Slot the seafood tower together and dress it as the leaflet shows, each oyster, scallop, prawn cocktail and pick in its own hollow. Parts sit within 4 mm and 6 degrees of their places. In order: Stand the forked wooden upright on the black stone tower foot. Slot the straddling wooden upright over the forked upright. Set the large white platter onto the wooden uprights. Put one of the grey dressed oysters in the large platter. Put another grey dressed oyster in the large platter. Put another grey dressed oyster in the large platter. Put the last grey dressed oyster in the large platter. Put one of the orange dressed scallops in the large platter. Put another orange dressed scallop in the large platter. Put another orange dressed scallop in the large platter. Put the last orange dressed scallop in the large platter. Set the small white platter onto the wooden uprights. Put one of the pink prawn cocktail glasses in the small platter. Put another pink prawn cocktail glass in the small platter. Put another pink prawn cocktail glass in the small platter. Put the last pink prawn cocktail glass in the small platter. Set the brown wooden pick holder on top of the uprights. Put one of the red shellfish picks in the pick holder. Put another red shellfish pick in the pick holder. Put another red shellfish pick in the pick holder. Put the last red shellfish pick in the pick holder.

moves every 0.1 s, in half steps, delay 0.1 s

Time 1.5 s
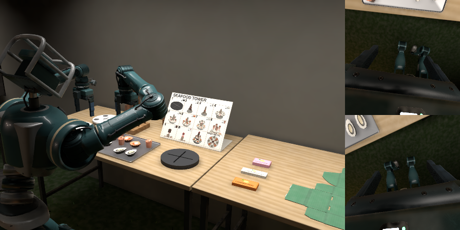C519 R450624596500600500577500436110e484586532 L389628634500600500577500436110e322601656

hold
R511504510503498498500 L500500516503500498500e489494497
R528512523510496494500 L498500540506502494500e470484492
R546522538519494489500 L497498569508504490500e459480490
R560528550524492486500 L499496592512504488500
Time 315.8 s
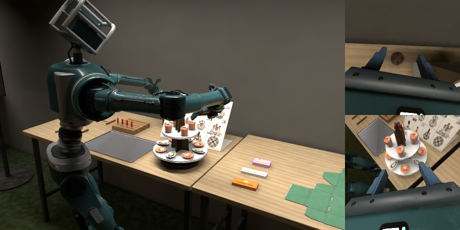C519 R532621599467565569590500544075e501579503 L488655774549570552573500432073e396599714

R500542500e500542500 L500540500e500542500
R500542500e500542500 L500540500e500542500
R500540500e500540500 L500540500e500540500
R500538500e500538500 L500540500e500538500
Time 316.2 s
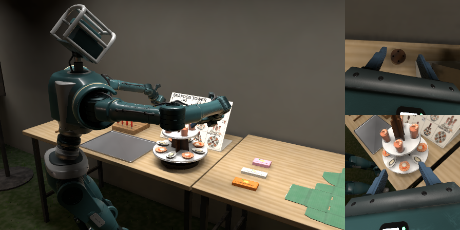C519 R532630599467565569590500544075e501588503 L488665774549570552573500432073e396609714

R500538500e500538500 L500538500e500538500
R500538500e500538500 L500536500e500538500
R500538500e500538500 L501538498e500538500
R500538500e500538500 L500538500e500538500
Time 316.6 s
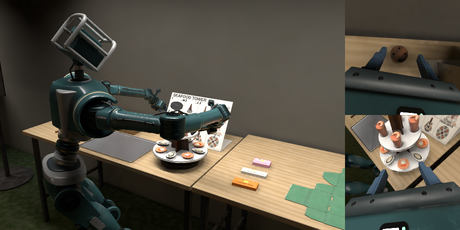C519 R532638599467565569590500544075e501597503 L488673774549570552573500432073e396617714

R500536500e500538500 L500536500e500538500
R500530500e500534500 L500532500e499534502
R500520500e500528500 L500522500e496528502
R500508500
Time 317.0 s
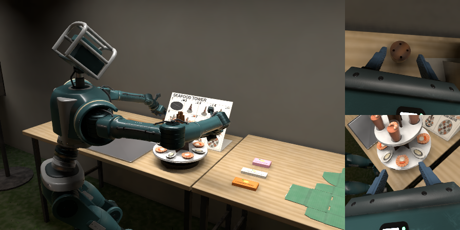C519 R532646599467565569590500544075e501605503 L488681774549570552573500432073e396625714

hold
hold
hold
hold
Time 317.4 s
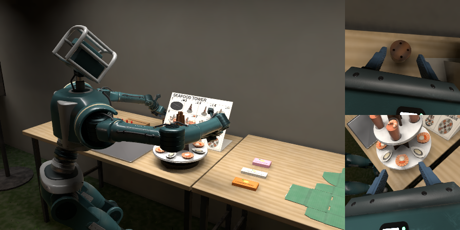C519 R532647599467565569590500544075e501606503 L488681774549570552573500432073e395627714

L500508503
L504514505
L506522509
L509526511
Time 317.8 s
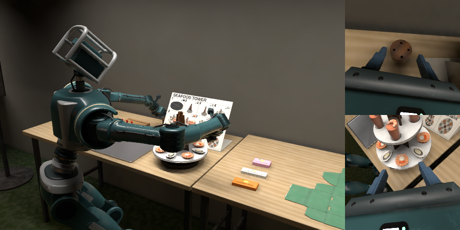C519 R532647599467565569590500544075e501606503 L488683775548570552573500432073e396627714

L507526515
L507524515
L508524513
L510524510
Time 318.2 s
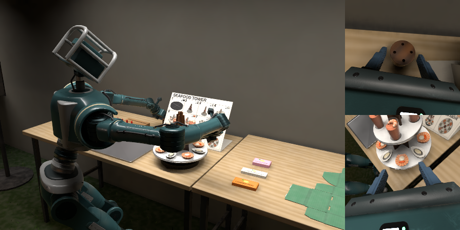C519 R532647599467565569590500544075e501606503 L490689778548570552573500432073e401630712

L510518507
L510514507
L507510507
L507508507
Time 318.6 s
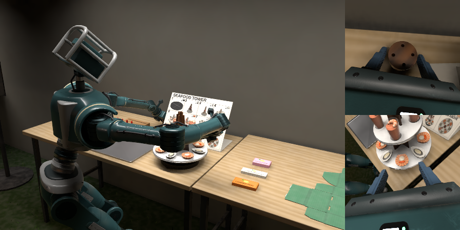C519 R532647599467565569590500544075e501606503 L492693779549570552573500432073e407633709

L505506506
L507504505
hold
hold
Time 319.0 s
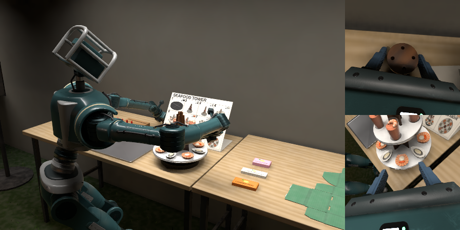C519 R532647599467565569590500544075e501606503 L493694781549570552573500432073e411634707

hold
L500500500500500500492
hold
hold
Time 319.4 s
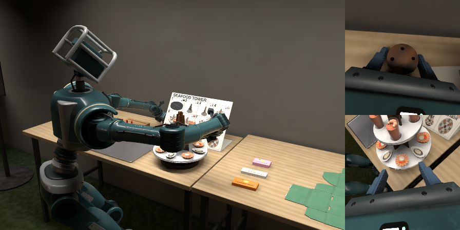C519 R532647599467565569590500544075e501606503 L494694781549570552573500432066e411634707

L500500500500500500492
hold
L500502500500500500492
hold
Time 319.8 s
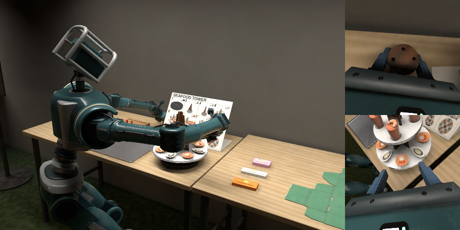C519 R532647599467565569590500544075e501606503 L494694781549570552573500432058e411634707

hold
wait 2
R500496500 L500498500
R500488500e500488500 L500490500e503486500
R500474500e500474500 L500474500e503470500
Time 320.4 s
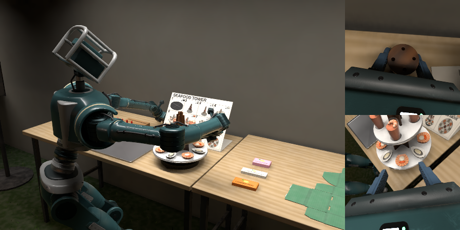C519 R532647599467565569590500543075e501606503 L493694781548570552573500432058e411634707

R500462500e500460500 L501458498e503458500
R500454500e500454500 L498450499e499454502
R500446500e500450500 L500444500e494450505
R500446500e500454500 L500446500e495452504
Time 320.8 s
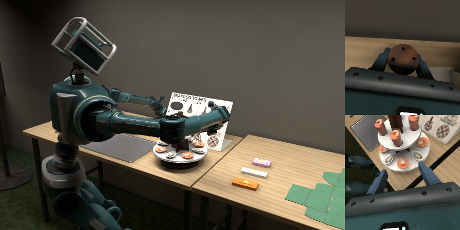C519 R532638599467565569590500543075e501599503 L494685781548570552573500432058e411626707

R500454500e500456500 L500454500e499456502
R500460500e500458500 L500460500e500458500
R500460500e500460500 L500460500e500460500
R500460500e500460500 L500458500e500460500
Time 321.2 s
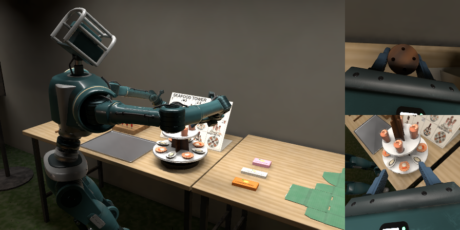C519 R532627599467565569590500543075e501589503 L494675781549570552573500432058e411616708

R500460500e500460500 L498460499e500460500
R500456500e500458500 L500456500e500456500
R500458500e500456500 L500456500e503456500
R500456500e500454500 L500454500e500454500
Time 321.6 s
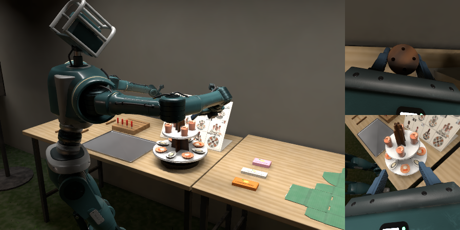C519 R532618599467565569590500544075e501580503 L494665781549570552573500432058e411607708

R498460499e500456500 L498460499e503458500
R500466500e500458500 L500466500e508460496
R500480500 L500480500
hold
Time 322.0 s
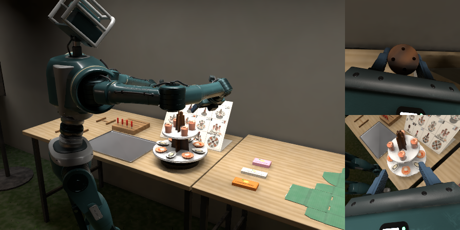C519 R532610599467565569590500544075e501570503 L493657781549570552573500432058e411597707

hold
hold
hold
hold
